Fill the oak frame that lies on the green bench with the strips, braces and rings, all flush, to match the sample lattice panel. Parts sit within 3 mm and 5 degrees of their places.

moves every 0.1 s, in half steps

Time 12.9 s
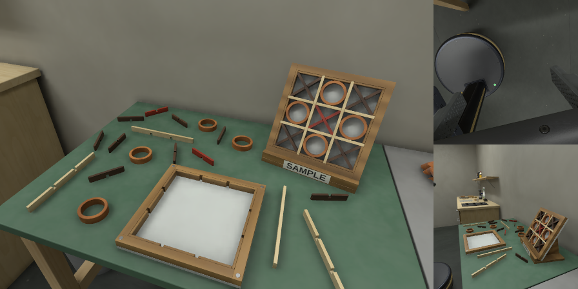C535 R435558282501600500597499477110e355473272

hold
B501498500
B505491499
B509482497
B514474496
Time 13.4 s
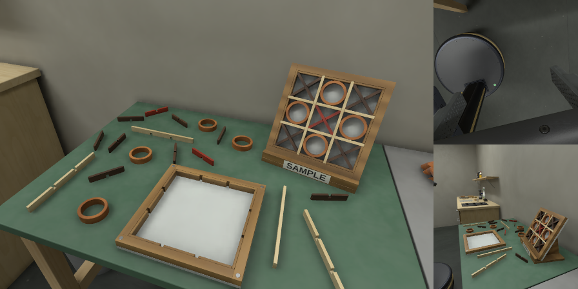C535 R439558283501600500597499476110e359473273

B518466495
B521459495
B525452494
B528448493
B529445492
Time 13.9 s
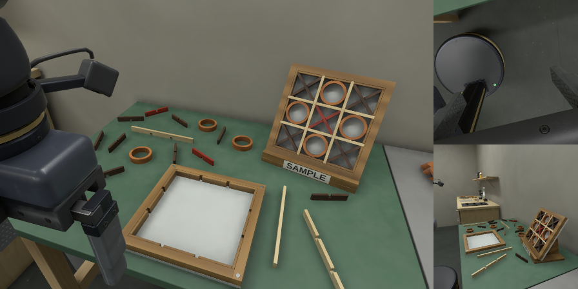C535 R469558287501600500596499474110e385473278

B530442492
B531440492
B531441492
B531441492
R500500500 B529445492
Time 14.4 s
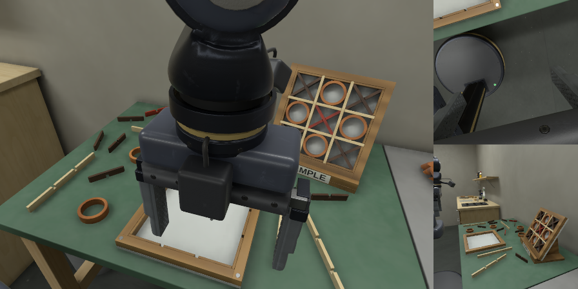C535 R505558291501600500596499471110e421473285

B527448492
B524454493
B521460495
B517467496
B513474496
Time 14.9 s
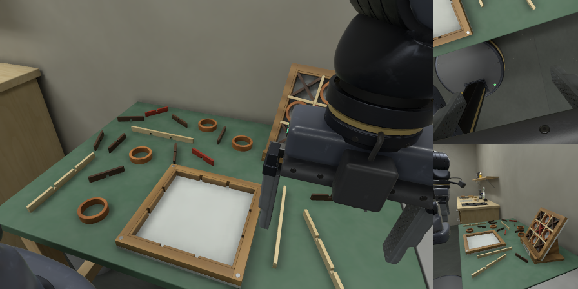C535 R531558293500600500595500469110e449473289

B509483497
B504492499
hold
hold
hold
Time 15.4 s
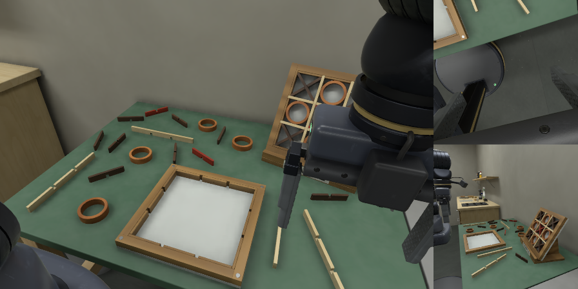C535 R534558293501600500595499468110e454473290

hold
E504502
E523511
E550524
E571535
E574536
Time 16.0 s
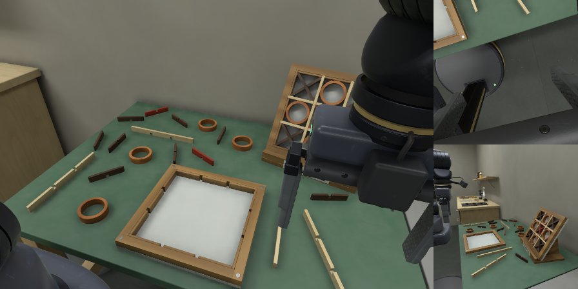C535 R534558293501600500595499468110e454473290

E554526
hold
hold
hold
hold
hold
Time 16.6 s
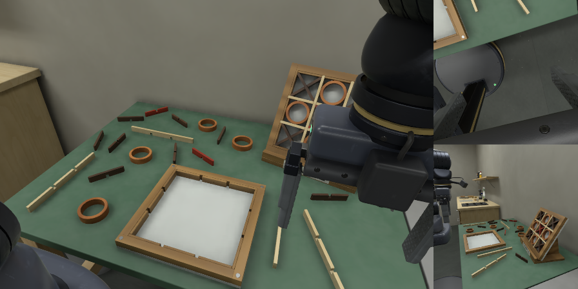C535 R534558293501600500595499468110e454473290

hold
R504510507500498500460
R510524518500494500460
R521544532500490500460
R528562544500488500460
R535574552500484500460
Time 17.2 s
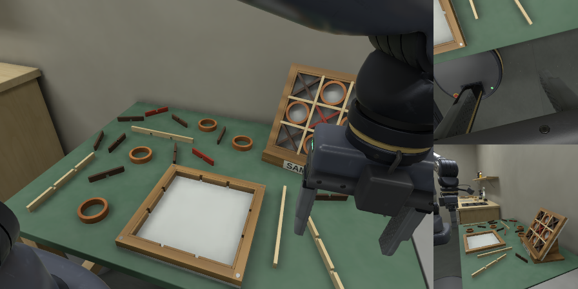C535 R539567300500600500597500475078e461475292

R537580558500482500460
R538582559500482500460
R537582558502482499468
R537580558502482499500
R537580558502482499500
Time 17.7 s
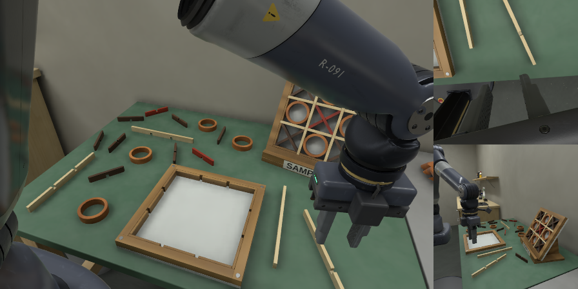C535 R548588314500600500599500490037e480485300

R537584558500484500500
R537582555500484500500
R532576549502484499500
R525564539502488499500
R516544526502492499500
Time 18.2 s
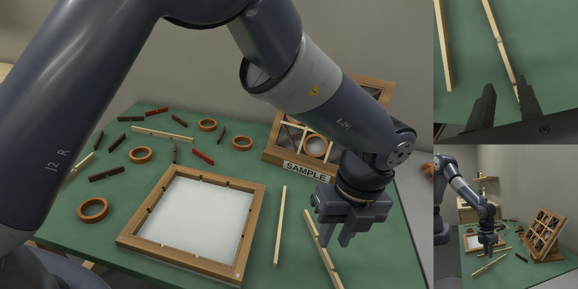C535 R558610329499600500600501505028e496500310

R510526515
R504510505
hold
hold
hold
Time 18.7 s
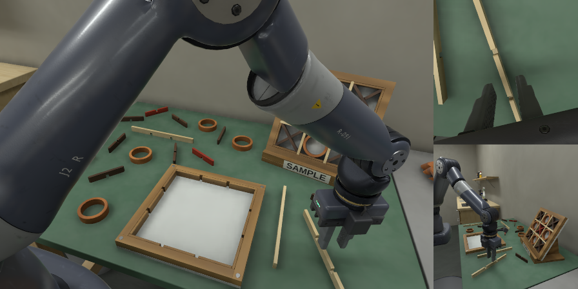C535 R560615332500600500600500508028e498503311

hold
hold
hold
R497498500
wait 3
R495514504500498500500
R492532506
R494542505
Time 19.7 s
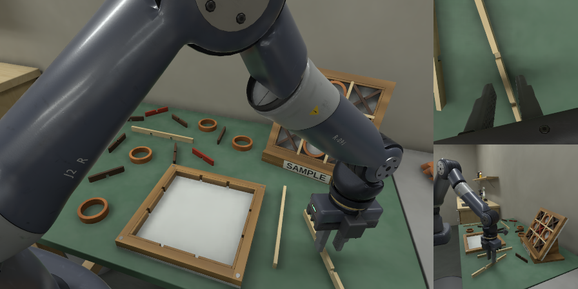C535 R559620333500600500600500509028e499504312

R497542500
R499530498
R499518498
hold
hold
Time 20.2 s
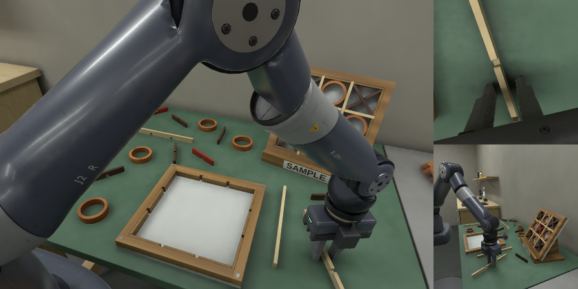C535 R559626333500600500600500509028e502508313

R498498501500500500472
hold
R499500498
R499500498
hold
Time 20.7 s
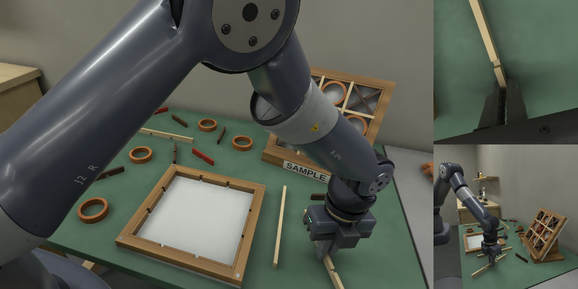C535 R559626333500600500600500509006e502508313

hold
R499496498
R499486498
R497468500
R491444502500496500500
R481428505500490500500
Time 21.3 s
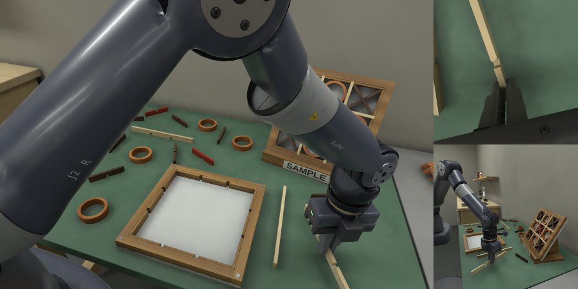C535 R559621333500600500600500509005e499504312

R456444510500478500500
R433472514500468500500
R425492516501464502500
R424498518501464502500
R424498518501464502500
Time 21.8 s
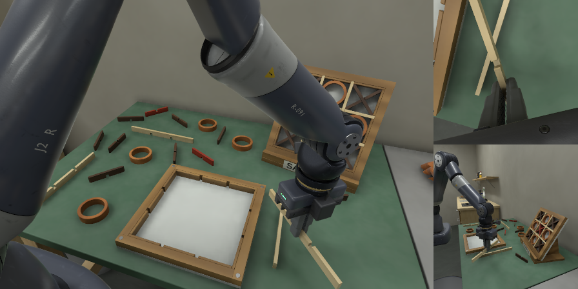C535 R542612337500600500593500537005e487493313

R423498517503462500500
R425500516503462500500
R425500516501464502500
R426500517501464502500
R423500517501462502500
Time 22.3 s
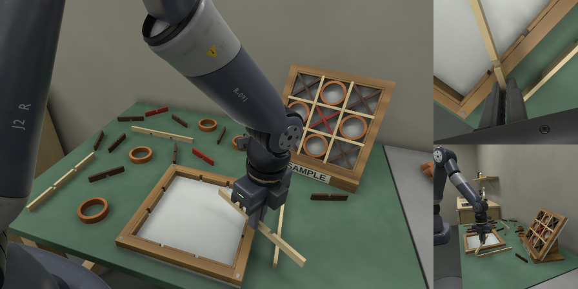C535 R521612342499600502574500568005e477486315

R425498516501464502500
R426500517501464502500
R426502517501464502500
R426506517501464502500
R433512514500468503500
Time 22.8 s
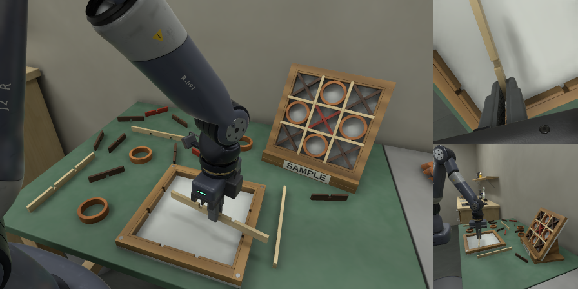C535 R500612347498600502546500589005e467482317

R442516512500472503500
R460514508501480502500
R477512503501488502500
R490506500
hold
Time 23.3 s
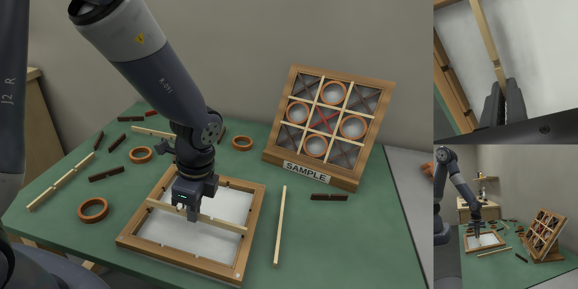C535 R491616349496600501531500595005e465483321

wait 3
R500500500
R501500502
hold
R502500499
hold
hold
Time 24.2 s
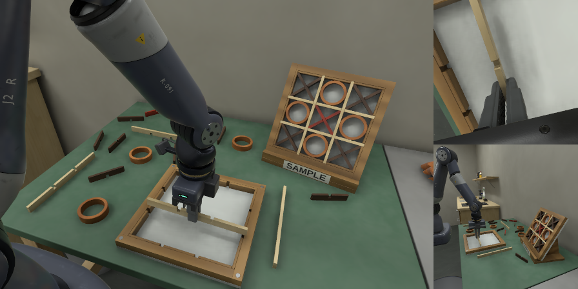C535 R491616349496600501531500595005e465483321

R493502501501498502500
R488506502
R490512500
R497514500
R504510499
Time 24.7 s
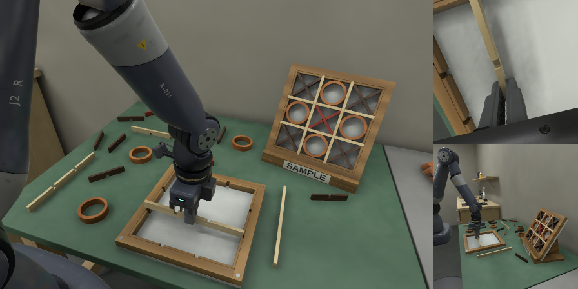C535 R490619349495600501530500595005e466484323

R507506496
R505508496499500496500
R503512497498500491500
R503514500498500494500
R500518500497500497500
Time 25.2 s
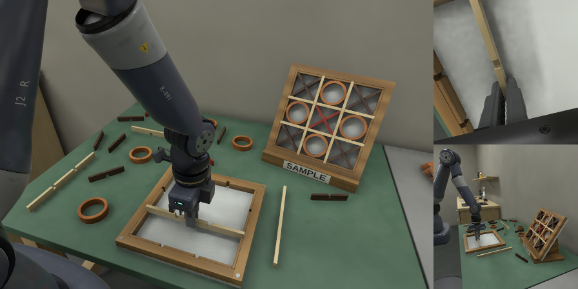C535 R490622349500600500531500595005e467485325

R499516498
R499514498
hold
hold
R502500499500500500514
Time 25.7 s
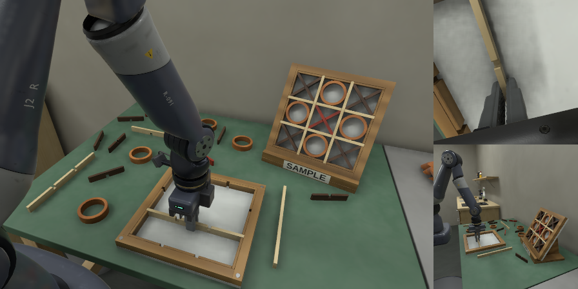C535 R490624349500600500531500595006e468487327

R502500499500500500507
R499500498
hold
R500496500
R500486500
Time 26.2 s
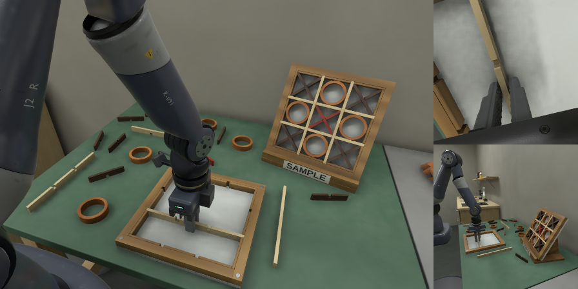C535 R490624349500600500531500595012e468487327

R497472500
R490450503500494500500
R476438509500488500515
R454454517500478500500
R438478525500468500500
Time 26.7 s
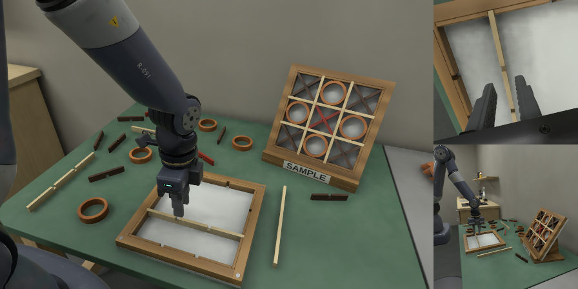C535 R483612352500600500518500598027e458480320

R430494529500464500500
R430498529501464502500
R430500529501464502500
R430500529500464500500
R430500529500464500500
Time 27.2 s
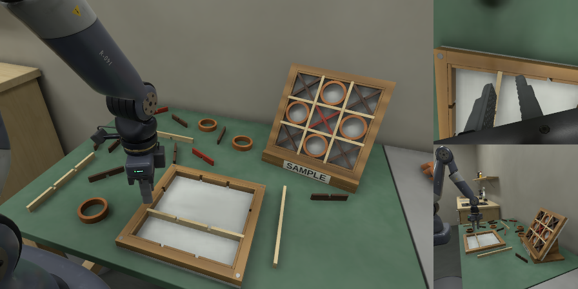C535 R463611361501600500484501599027e448478323

R433500529501464502500
R433500529501464502500
R430500529501464502500
R430500529500464503500
R430500529500464503500
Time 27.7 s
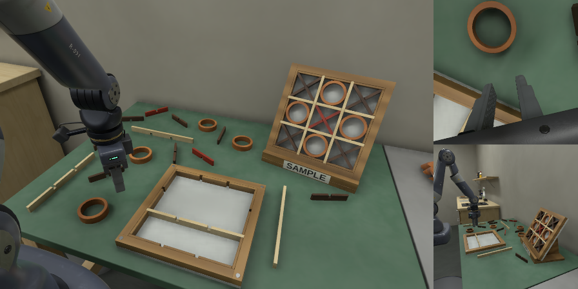C535 R444611369500600500451501587027e439479327

R432500530501466502500
R430500529501464502500
R430500529500464500500
R430500529500464500500
R432500530501464502500
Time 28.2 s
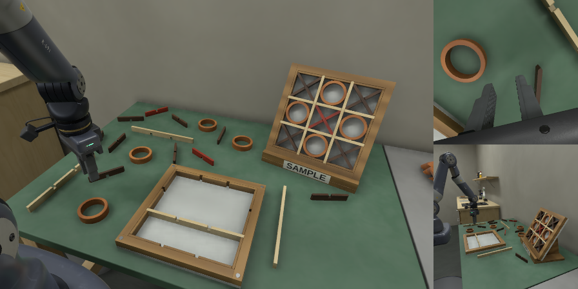C535 R426612376501600500427501568027e429481332

R433500529500464503500
R433502529500466503500
R433504529501466502500
R439508524500468500500
R448512522500474500500
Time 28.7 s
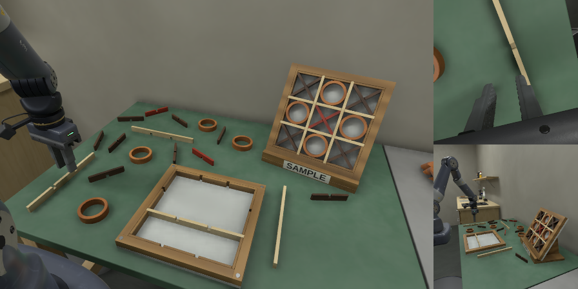C535 R406613385501600500408501538027e420485337

R465510514501482502500
R479508507501488502500
R493504504
hold
R502498499
hold
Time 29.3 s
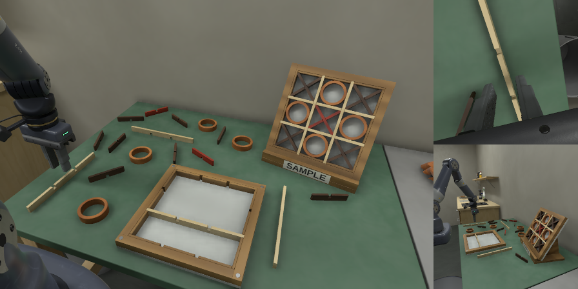C535 R402615387500600500405500531027e416487340

hold
hold
hold
R503498497
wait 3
R499516498
R499532498
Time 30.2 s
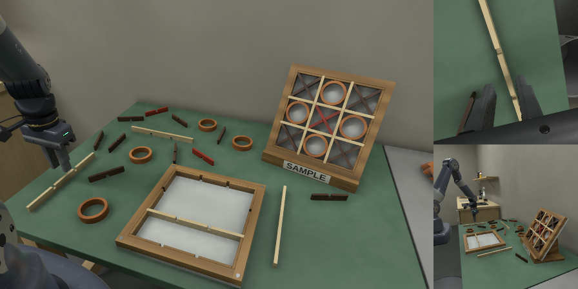C535 R402615387500600500405500532027e416488341

R499540498
R502538499
R502528499
R502516499
R502506499
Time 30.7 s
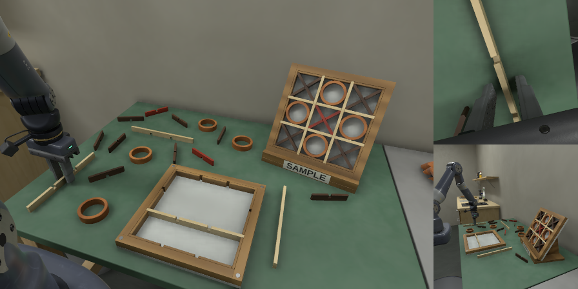C535 R402625387500600500405500532027e414493346

hold
hold
R502498499500498500472
hold
hold
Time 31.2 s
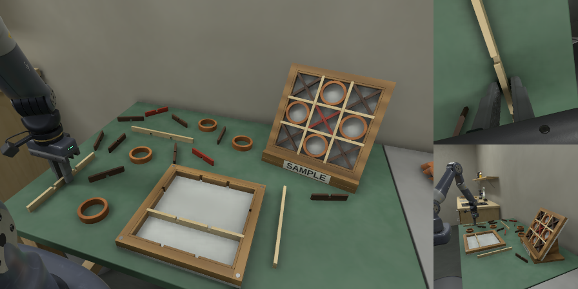C535 R402625387500600500405500531011e414493347

hold
hold
hold
R500498497
R500486497
R503470497500502500500
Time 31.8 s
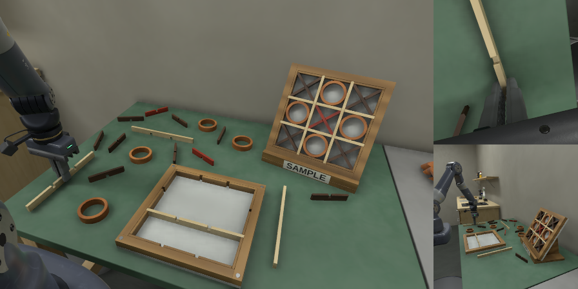C535 R402623387500600500405500531005e414492346

R510446497500504500500
R522430495498510501500
R545446489498522501500
R567474484500532500500
R578492482500536500500
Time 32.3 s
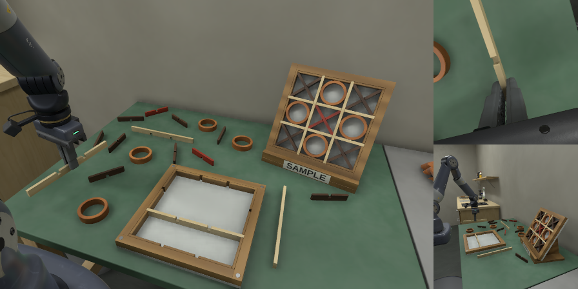C535 R411612385500600500411500546005e422484336

R577498483500536500500
R577500483499536498500
R576498482499534498500
R577498483498536501500
R577500480498536501500
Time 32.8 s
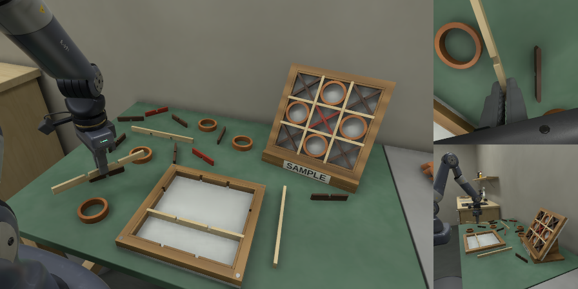C535 R434611380498600499434500575005e433482334

R576500482500536500500
R577500483499536498500
R577500483499536498500
R577500483500536500500
R574498483500536500500
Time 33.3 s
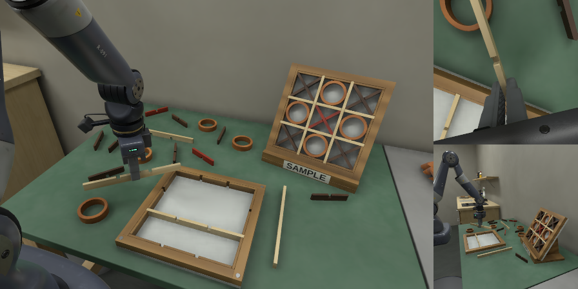C535 R453612376497600499461500592005e443482332

R574498483500536500500
R577500483500536500500
R577500483500536500500
R577500483499536498500
R577500483499536498500
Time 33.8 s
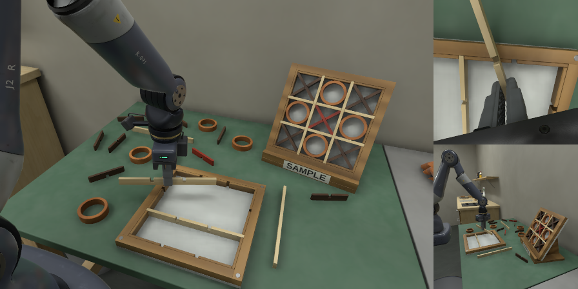C535 R476612371497600500498500600005e454483330

R574504483500536500500
R574506483500536500500
R568512485500532500500
R557516487500526500500
R539514491500518500500
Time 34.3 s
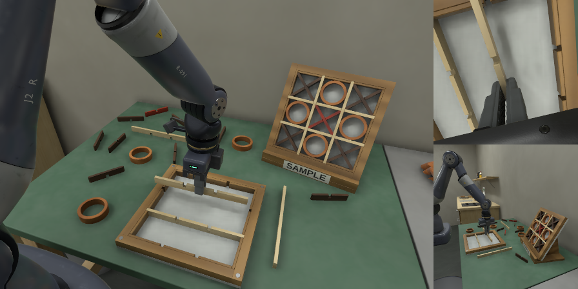C535 R495615367496600501527500596005e465487329

R522512495500512500500
R510506497
hold
hold
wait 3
R497498500
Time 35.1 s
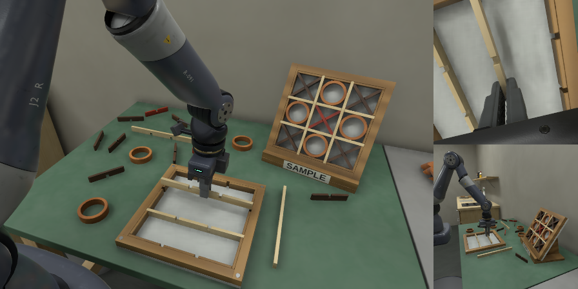C535 R497616367496600501530500595005e467488329

hold
hold
R500500500
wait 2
R497500500
R496504501501500502500
R497510500
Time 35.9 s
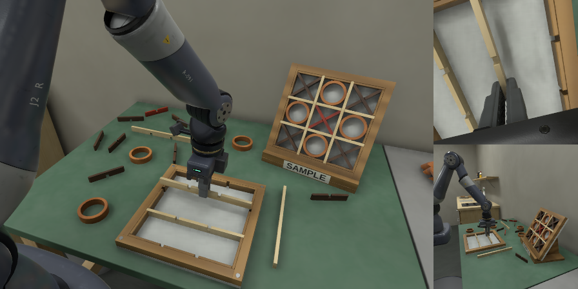C535 R496617367496600502530500595005e467488330

R500514497
R505510496
R506504498
R505506496497500497500
R502510499496500493500
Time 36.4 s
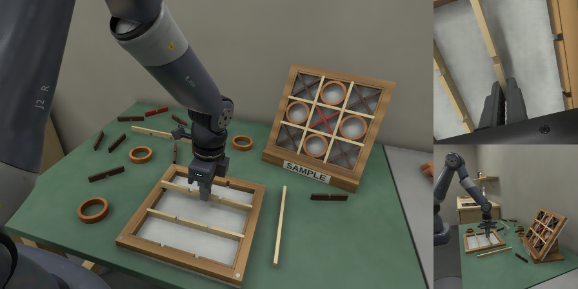C535 R496619367496600501530500595005e469490331

R500514500498500491500
R499518498
R499516498
R499512498
R499506498
